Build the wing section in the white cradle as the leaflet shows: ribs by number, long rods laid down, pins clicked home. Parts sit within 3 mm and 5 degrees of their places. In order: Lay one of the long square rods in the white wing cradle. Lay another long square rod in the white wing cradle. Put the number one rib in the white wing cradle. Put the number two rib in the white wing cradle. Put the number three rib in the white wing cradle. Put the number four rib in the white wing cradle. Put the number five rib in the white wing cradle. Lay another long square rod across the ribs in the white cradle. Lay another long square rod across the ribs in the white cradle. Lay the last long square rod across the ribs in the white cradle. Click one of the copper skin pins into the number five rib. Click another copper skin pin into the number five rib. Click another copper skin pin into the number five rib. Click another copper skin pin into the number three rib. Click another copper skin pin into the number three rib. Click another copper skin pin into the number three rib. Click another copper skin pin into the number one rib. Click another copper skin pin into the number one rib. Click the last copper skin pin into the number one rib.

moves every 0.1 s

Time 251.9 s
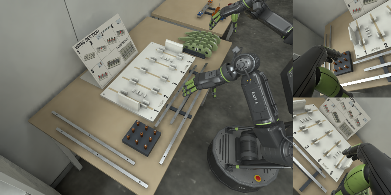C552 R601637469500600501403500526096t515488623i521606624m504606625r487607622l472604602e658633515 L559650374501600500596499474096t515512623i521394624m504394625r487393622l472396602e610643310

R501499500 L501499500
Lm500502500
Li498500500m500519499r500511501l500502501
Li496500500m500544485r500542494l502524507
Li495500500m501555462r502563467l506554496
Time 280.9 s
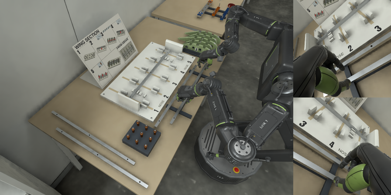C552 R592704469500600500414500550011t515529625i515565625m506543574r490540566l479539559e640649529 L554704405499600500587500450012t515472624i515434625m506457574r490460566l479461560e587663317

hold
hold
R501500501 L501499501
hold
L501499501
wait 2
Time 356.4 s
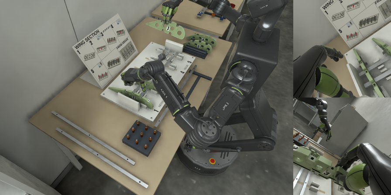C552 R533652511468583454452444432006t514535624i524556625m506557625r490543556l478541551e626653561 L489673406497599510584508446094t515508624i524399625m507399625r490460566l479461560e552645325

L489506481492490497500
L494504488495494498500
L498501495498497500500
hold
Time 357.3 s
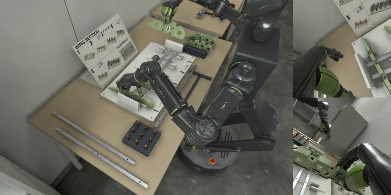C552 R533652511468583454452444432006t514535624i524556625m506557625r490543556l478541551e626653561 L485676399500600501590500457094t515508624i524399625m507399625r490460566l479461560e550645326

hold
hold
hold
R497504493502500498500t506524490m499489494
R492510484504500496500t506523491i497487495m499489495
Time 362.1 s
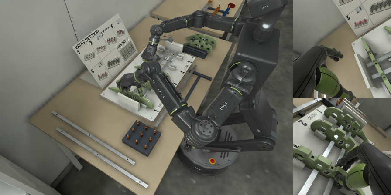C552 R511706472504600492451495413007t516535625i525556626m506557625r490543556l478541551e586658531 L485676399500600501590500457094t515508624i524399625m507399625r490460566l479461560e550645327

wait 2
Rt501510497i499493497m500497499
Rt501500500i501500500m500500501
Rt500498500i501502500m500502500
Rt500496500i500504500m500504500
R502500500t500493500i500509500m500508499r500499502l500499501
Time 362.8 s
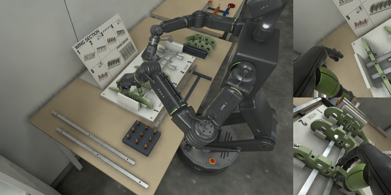C552 R511706472504600492451495413012t515532624i524559626m506559625r490543556l478541551e586658531 L485676399500600501590500457094t515508624i524399625m507399625r490460566l479461560e550645327

Rt500495500i500508500r500500504l500498505
Rt500498500i500504500r500499504
Rr500497504
R501492500r500497504l501500502
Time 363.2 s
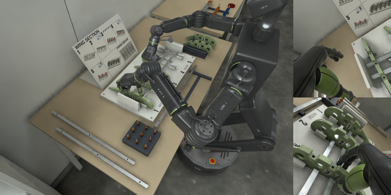C552 R511707472504600492451495413023t515528625i524566626m506566625r490542561l478539555e586658531 L485676399500600501590500457094t515508624i524399625m507399625r490460566l479461560e550645327

R501480500r500499504e500488501
R506469504m501499501r500501503l500500502e502482506
R515461511r500500502l500500502e510480515
R526466521r500500502e520484525
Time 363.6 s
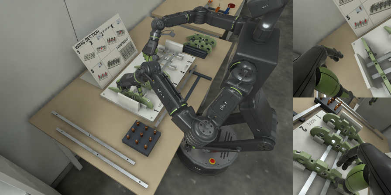C552 R513695474504600492451495413022t515528625i524566626m506565626r490541565l478539558e588652535 L485676399500600501590500457094t515508624i524399625m507399625r490460566l479461560e550645327

R536480531500500501500l501500502e532492534
R543493536e539500536
R545498537500500500500e543501534
R545500537500500500500e544500530
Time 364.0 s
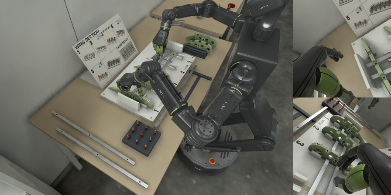C552 R527690486502600493451495413022t515528625i524566626m507565626r490540566l479539559e604650550 L485676399500600501590501457094t515508624i524399625m507399625r490460566l479461560e550645327

R544500537
R544499537500500500500
R545500537501500500500
R544500537501500500500
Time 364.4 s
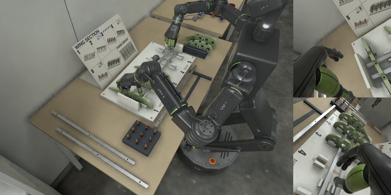C552 R548690504501600493451495413022t515528625i524566626m507565626r490540566l479539560e625651561 L485676399500600501590501457094t515508624i524399625m507399625r490460566l479461560e550645327

R544500537500500500500
R544500537500500500500e552498508
R544499537e551496504
R544499537500500501500e551494501
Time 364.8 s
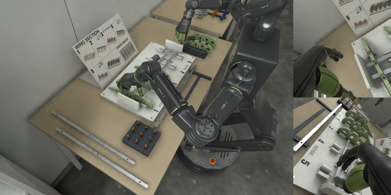C552 R566690520500600494450495413022t515528625i524566626m507565626r490540566l479539560e648650565 L485676399500600501590501457094t515508624i524399625m507399625r490460566l479461560e550645327

R544500537 Le500499501
R544500537
R544498536501500500500
R544500536501500500500
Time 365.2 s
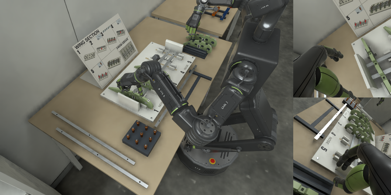C552 R585690537499600494450494414022t515528625i524566626m507565626r490540566l479539560e669647562 L485676399500600501590501457094t515508624i524399625m507399625r490460566l479461560e550644327

R543499536
R544499536500500500500
R543499536501500501500
R539504532
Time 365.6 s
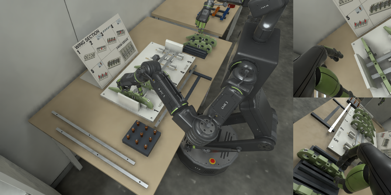C552 R601690551498600495450494414022t515528625i524566626m507565626r490540566l479539560e684645557 L485676399500600501590501457094t515508624i524399625m507399625r490460566l479461560e550644327

R530512525
R519518516
R508520507
R502515501
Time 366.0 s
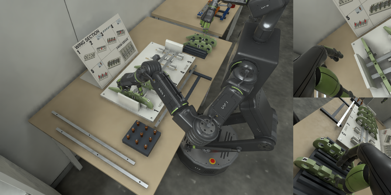C552 R612697560497600495450495414022t515528625i524566626m507565626r490540566l479539560e689644554 L486676399500600501590501457094t515508624i524399625m507399625r490460566l479461560e550644327

R500506500
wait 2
R500499499
hold
R499499499
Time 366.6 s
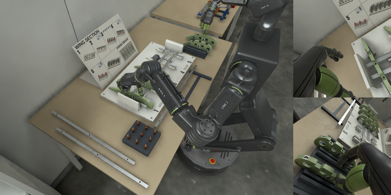C552 R612699560497600496450495414022t515528625i524566626m507565626r490540566l479539560e689644555 L485676399500600501590501457094t515508624i524399625m507399625r490460566l479461560e550644327

R498499498
hold
hold
hold
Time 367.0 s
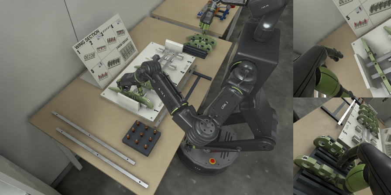C552 R611699560497600496450495414022t515528625i524566626m507565626r490540566l479539560e688644555 L485676399500600501590501457094t515508624i524399625m507399625r490460566l479461560e550644327

R500509500
R500518501
R500520501
R500516500
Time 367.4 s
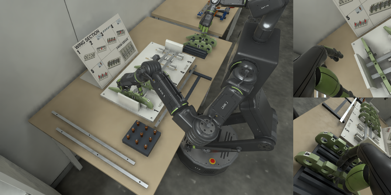C552 R611704560497600496450495414022t515528625i524566626m507565626r490540566l479539560e687644555 L485676399500600501590501457094t515508624i524399625m507399625r490460566l479461560e550644327

R500512499
R500508499
R501504500
hold
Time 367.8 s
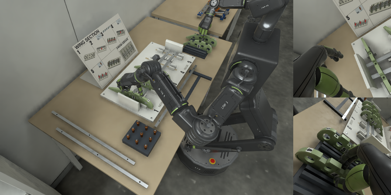C552 R611709560497600496450495413022t515528625i524566626m507565626r490540566l479539560e687645556 L485676399500600500590501457094t515508624i524399625m507399625r490460566l479461560e550644327

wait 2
R500499499
Rt500505500i500494500m500494500
hold
Rt500505500i500493500m500493500
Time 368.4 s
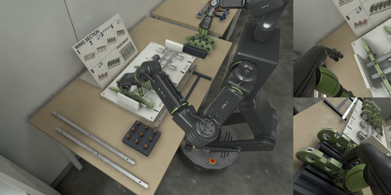C552 R611709560497600496450495414015t515531625i524561626m507561626r490540566l479539560e687645556 L485676399500600500590501457094t515508624i524399625m507399625r490460566l479461560e550644327

Rt500505500i500493500m500499499
Rt500505500i500493500
Rt500502499i499498499m500497499
Rt500509497i498494497m499493498r500500499l500500499
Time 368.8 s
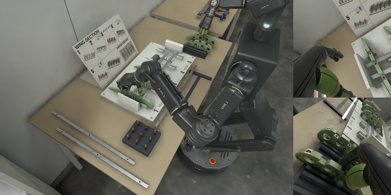C552 R611709560497600496450495414010t515534625i525557627m507559625r490540566l479539560e687645556 L485676399500600501590501457094t515508624i524399625m507399625r490460566l479461560e550644327

Rt501517493i497491495m499490496r500500497l500500497
Rt502522491i498489495m499490495
Rr500500497l501500497
R500497500i498489496r500500497l501501498
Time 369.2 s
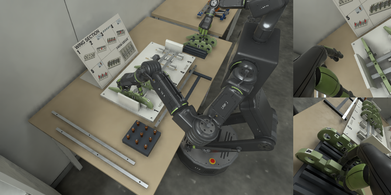C552 R611709560497600496450495414007t515535624i524556625m506557625r490540563l479539557e687645556 L485676399500600500590501457094t515508624i524399625m507399625r490460566l479461560e550644327

R500491500r500500497l501501498
R500483499r500500497l500500498
R501473499
R501464499r500501497l500500498
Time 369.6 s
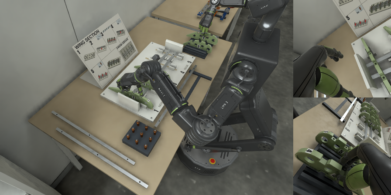C552 R611703560497600496450495414007t515535624i524557625m506557625r490540560l479540554e688644555 L485676400500600500590500457094t515508624i524399625m507399625r490460566l479461560e550644327

R499455498
R497453496
R489461490r499501498l500501499
R481474485
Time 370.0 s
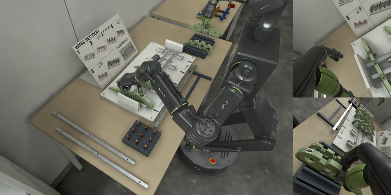C552 R609685559497600496450495414007t515535624i524557625m506557625r490541557l479540552e687644555 L486676399500600500590501457094t515508624i524399625m507399625r490460566l479461560e550644327

R480487484
R484495487m500490496r500502499l500501499
R491499492
hold
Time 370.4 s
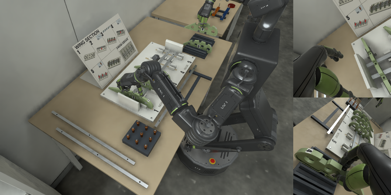C552 R602682553498600496450495414007t515535624i524557625m507557625r490543556l478542551e683645557 L485676399500600500590500457094t515508624i524399625m507399625r490460566l479461560e550644327

hold
hold
hold
hold
R501498500t502520493m498489494
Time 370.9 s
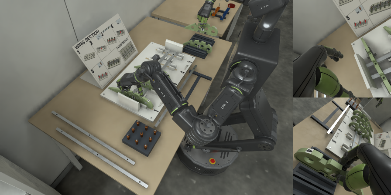C552 R602683553497600496450495414007t515535624i524557625m507557626r490543556l478542551e683645557 L485676400500600500590501457094t515508624i524399625m507399625r490460566l479461560e550644327

hold
hold
hold
R491498492
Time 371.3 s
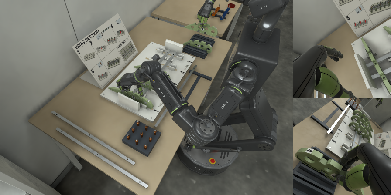C552 R602683553497600496450495414007t515535624i524556625m506556625r490543556l478542551e683645557 L485676399500600500590501457094t515508624i524399625m507399625r490460566l479461560e550644327

R481498483
R469499474
R462499469
R457498465501500501500
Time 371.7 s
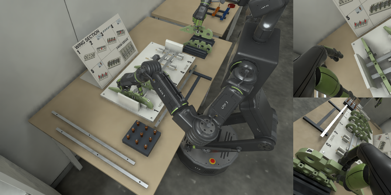C552 R591683544498600496450495413007t515535624i524556625m506556625r490543556l478542551e674647561 L485676399500600500590501457094t515508624i524399625m507399625r490460566l479461560e550644327

R456498464e460503510 Le501500500
R457498464e457501509
R457498464501501501500e453502506
R457499465e451504503
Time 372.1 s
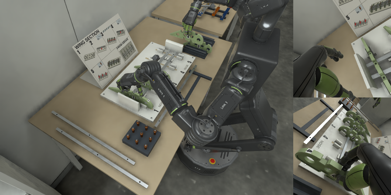C552 R572683528497600497450496414007t515535624i524556625m506556625r490543556l478542551e655648565 L485676399500600500590500457094t515508624i524399625m507399625r490460566l479461560e550645327

R456498464e449500500
R456498464
R457498464501500501500
R457498465
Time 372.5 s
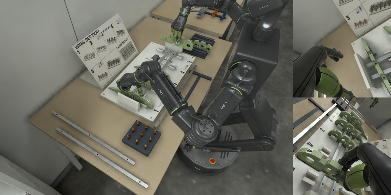C552 R555683514497600497450496414007t515535624i524556625m506556625r490543556l478542551e632648563 L485676399500600500590500457094t515508624i524399625m507399625r490460566l479461560e550645327

R457499465
R459503466501501502500e454497483
R462509469e460498482
R473520478
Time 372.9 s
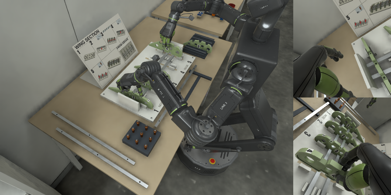C552 R535685497496600499449497414007t515535624i524556625m506556625r490543556l478542551e612648555 L485676399500600501590500457094t515508624i524399625m507399625r490460566l479461560e550645327

R486529489
R495529498
R500521501
R502510501
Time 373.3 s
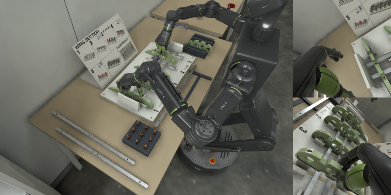C552 R530696494495600498449496414007t515535624i524556625m506556625r490543556l478542551e609653553 L485676399500600501590500457094t515508624i524399625m507399625r490460566l479461560e550645327

hold
R501499500
hold
hold
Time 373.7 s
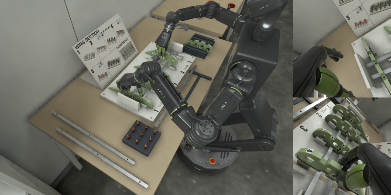C552 R530697494495600499449496414007t515535624i524556625m506556625r490543556l478542551e609654553 L485676399500600501590501457094t515508624i524399625m507399625r490460566l479461560e550645327

hold
R502498501
R503497502
hold
hold
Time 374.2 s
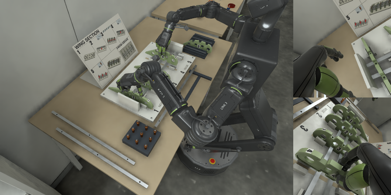C552 R531697495495600499449496414007t515535624i524556625m506556625r490543556l478542551e609654553 L485676399500600501590500457094t515508624i524399625m507399625r490460566l479461560e550645327

R501499500
hold
R501503500500499499500
R502510500500498498500
R502515500501498498500
